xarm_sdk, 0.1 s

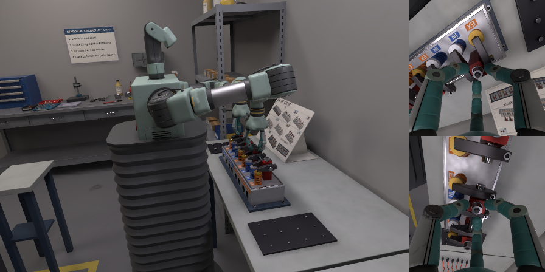R 424 -53 178, 0 0 -100, 95 -31 0, 31, tips 0 -23 147, 20 12 147, -20 12 146. L 424 170 178, 0 0 -100, 1 100 0, 31, tips 0 23 147, 20 -12 146, -20 -12 147. Base. Camera 34 -1056 625, 15 93 -34, 98 -18 -6
right.set_servo_cartesian([423.5, -52.7, 178.0, 179.8, -0.1, 71.7])
right.set_gripper_position(183)
right.move_thumb(0.0, -23.0, 146.6)
right.move_index(20.0, 11.6, 146.7)
right.move_middle(-20.4, 11.9, 146.4)
left.set_servo_cartesian([423.7, 170.3, 178.1, -179.9, -0.1, 179.6])
left.set_gripper_position(183)
left.move_thumb(0.0, 23.3, 146.6)
left.move_index(20.0, -11.7, 146.4)
left.move_middle(-20.2, -11.9, 146.9)
base.move(0.0, 0.0, 0.0)

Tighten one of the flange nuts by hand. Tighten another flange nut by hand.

right.set_servo_cartesian([423.4, -53.1, 178.0, 179.9, -0.1, 96.5])
right.set_gripper_position(188)
right.move_thumb(0.0, -22.7, 146.1)
right.move_index(20.3, 11.2, 146.6)
right.move_middle(-20.9, 11.8, 146.3)
left.set_servo_cartesian([423.9, 170.8, 177.6, -179.9, -0.1, 205.0])
left.move_thumb(0.0, 23.1, 146.9)
left.move_index(20.3, -11.8, 146.6)
left.move_middle(-20.4, -11.6, 146.3)
